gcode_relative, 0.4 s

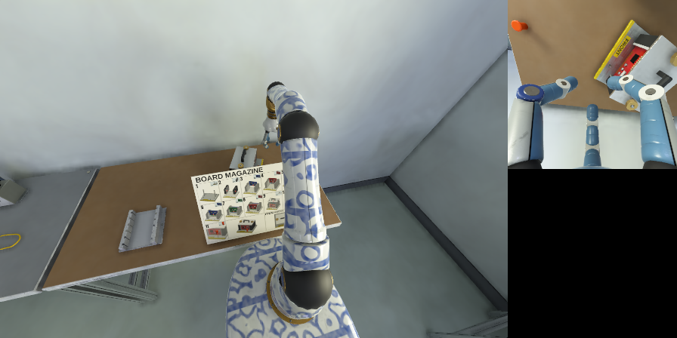R 640 -110 1037, 0 1 -100, 40 92 1, 47, tips 0 -31 147, 27 16 146, -27 16 147. Base. Camera 16 131 1595, 64 -16 -75, -24 -97 0

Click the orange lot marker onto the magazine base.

G91 G1 X0.0 Y0.0 Z0.0 A0.0 B0.0 C0.0 S46.5
M100 (base) -6.4 -60.2 0.0
